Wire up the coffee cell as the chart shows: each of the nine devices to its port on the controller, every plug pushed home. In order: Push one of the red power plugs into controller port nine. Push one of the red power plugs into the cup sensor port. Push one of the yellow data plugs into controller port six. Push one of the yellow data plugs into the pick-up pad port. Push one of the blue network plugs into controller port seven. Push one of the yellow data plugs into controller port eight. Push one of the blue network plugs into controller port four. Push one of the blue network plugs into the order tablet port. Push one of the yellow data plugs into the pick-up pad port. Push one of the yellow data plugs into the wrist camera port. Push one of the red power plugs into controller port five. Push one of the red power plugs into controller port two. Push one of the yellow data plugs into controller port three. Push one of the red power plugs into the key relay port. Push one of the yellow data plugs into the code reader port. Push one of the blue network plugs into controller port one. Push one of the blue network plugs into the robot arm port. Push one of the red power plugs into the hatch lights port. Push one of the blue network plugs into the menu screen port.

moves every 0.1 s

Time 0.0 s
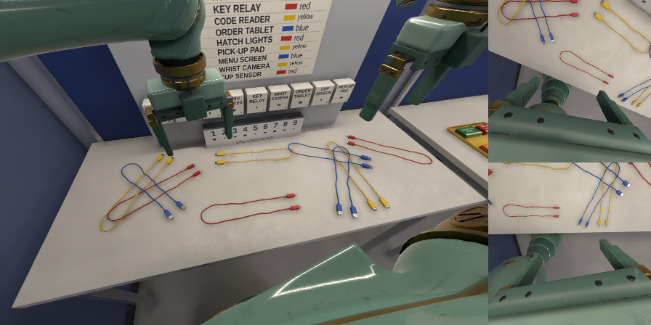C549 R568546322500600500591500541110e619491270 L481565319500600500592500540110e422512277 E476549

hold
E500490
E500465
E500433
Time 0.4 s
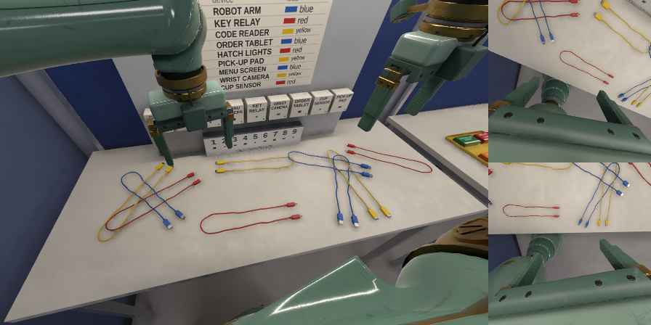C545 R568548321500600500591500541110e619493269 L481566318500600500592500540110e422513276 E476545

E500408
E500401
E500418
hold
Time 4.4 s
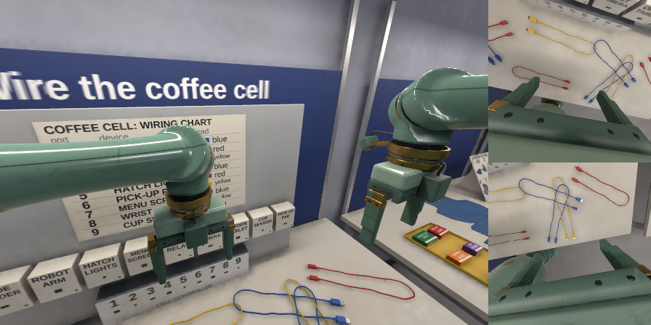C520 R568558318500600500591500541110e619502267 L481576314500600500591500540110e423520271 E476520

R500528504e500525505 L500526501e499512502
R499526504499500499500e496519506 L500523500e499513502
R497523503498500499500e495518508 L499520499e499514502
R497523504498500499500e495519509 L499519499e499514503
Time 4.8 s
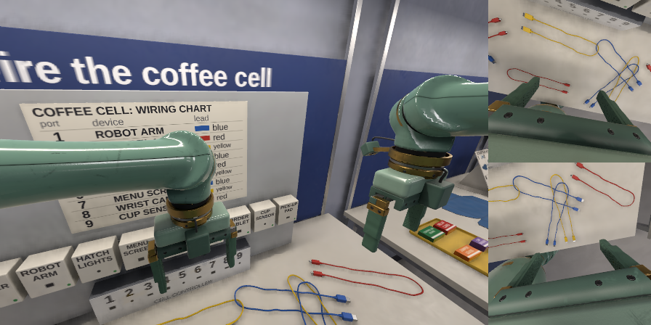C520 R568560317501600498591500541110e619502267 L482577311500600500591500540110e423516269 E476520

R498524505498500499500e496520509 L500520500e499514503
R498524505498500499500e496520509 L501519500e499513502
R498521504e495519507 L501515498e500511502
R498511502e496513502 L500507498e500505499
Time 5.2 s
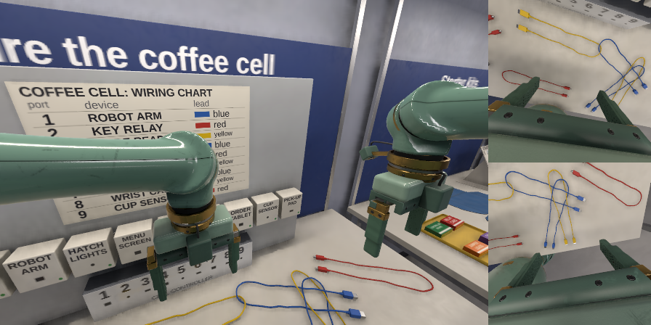C520 R569561316502600496591500542110e619502267 L484576308500600500591500540110e424513267 E476520

hold
hold
hold
hold
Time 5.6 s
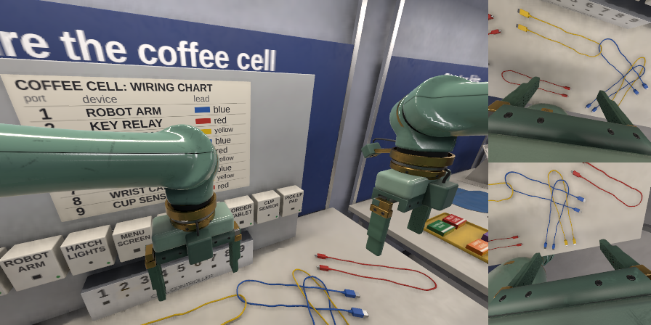C520 R569560315502600496591499541110e619501266 L484575307500600500591500540110e425511266 E476520

R500501501
R501503502500499500500 L496500498501502500500
R501506504501497501493 L490501495502504501500
R501512509503494501500 L481502493504506502500
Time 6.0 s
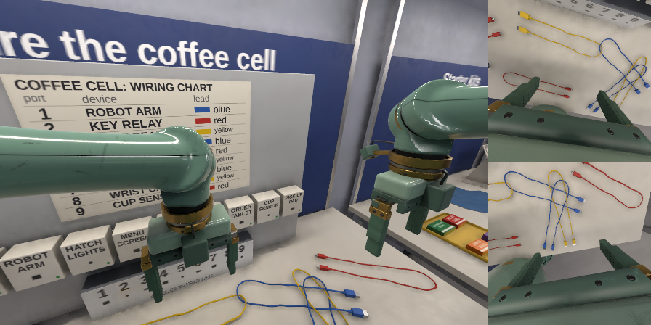C520 R569561316502600496590500543103e620503267 L482575306499600502593500538110e423511265 E476520

R502518514505490502492 L472503491506509502500
R503523518506488503500 L465503488507512502500
R504526521506486504492 L461503486508514502500
R504527523506485505500e516544515 L459503486509515502500
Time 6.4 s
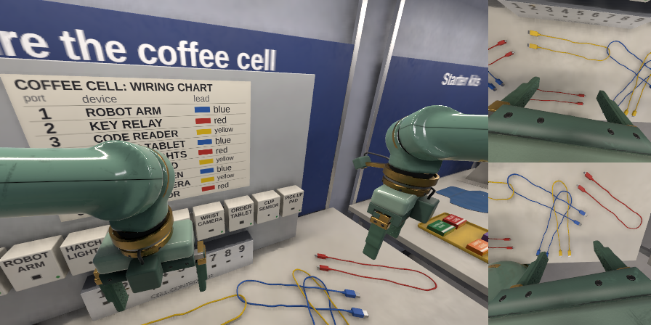C520 R571571324497600504582500558087e626515273 L468576301498599513598499522110e408512257 E476520

R504528523506485505492 L458504486509515502500
R503529523507485505500 L458504485509515502500
R503529523507485505493 L458504484509515501500
R504528522506485505500 L459504484509514500500
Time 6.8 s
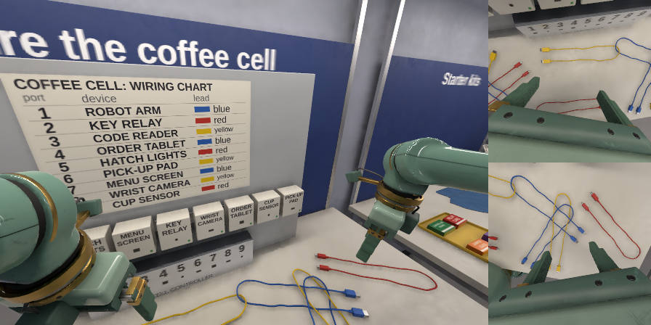C520 R572583334487599511566500575072e630530277 L450578295501596527600500499110e388520242 E476520

R504528522505485505492 L458505485509514500500
R504528522505485506500 L459505485509515500500
R504528522505485507492 L460505484508515499500
R504528522505485507500 L460504484508514498500
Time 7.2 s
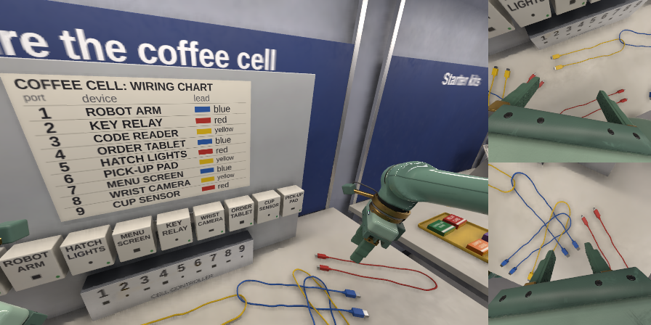C520 R573595343476596513548501588056e631537279 L433580289509592539597500477110e374534219 E476520

R504529521504485507492 L460503484509514498500
R504528521503485507500 L460503484509515497500
R504528521503485507493 L460503484508515497500
R503528521503485508500 L461504484508515496500
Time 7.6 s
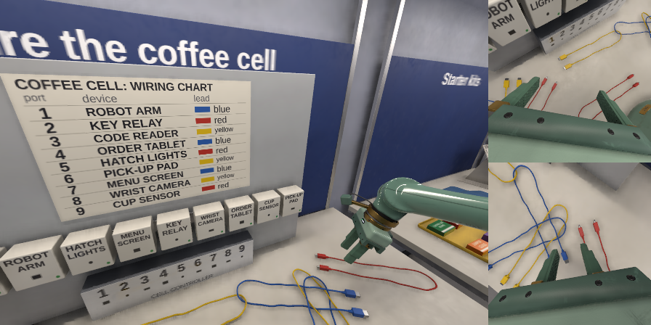C520 R575607352463592510527501596041e629544285 L416581282523585547590500457110e371545193 E476520

R504527520502486508495 L462504484508514496500
R503523518502488506500 L466503486507513496500
R503520514502490505500 L471502488506511496500
R502514510501493504500 L479502491505508497500
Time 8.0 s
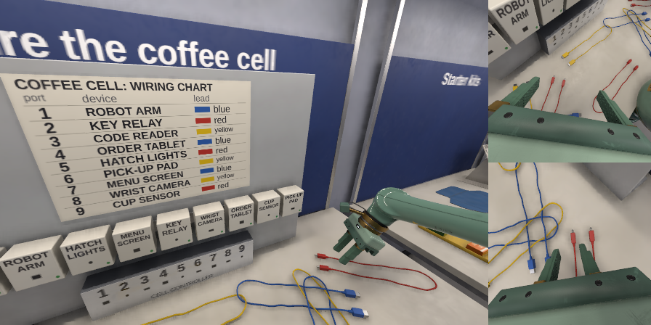C520 R576618360452588504508500600036e626554291 L401583276537578550580500440110e374548177 E476520

R502508506500496502500 L487502494503505499500
R501503503500498501500
R500501501501499500503 L498500499
hold
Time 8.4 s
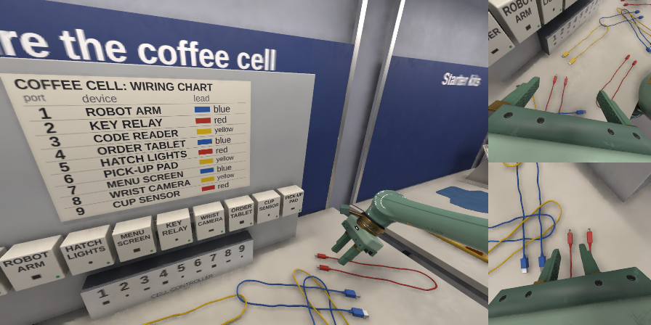C520 R576620361450587502503500600038e624557293 L398583274540576550578500437110e375548175 E476520

R501499500500501500496
hold
R500500500500500500500
hold
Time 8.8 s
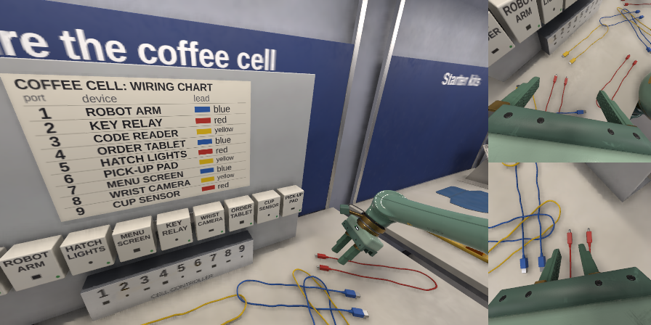C520 R576620362450587502504500600034e624557293 L397583274540577550578500437110e375548175 E476520

hold
hold
R499501500500501500500
R497504500500503500503
R495508499500505500500
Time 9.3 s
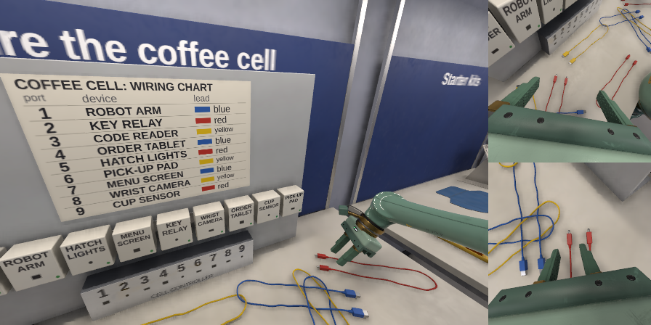C520 R575622362450587503507500600037e624557293 L398583274540577550578500437110e375548175 E476520

R492511499500507500493
R490513499500508500500
R490515499501508500500
R491515500501506500500
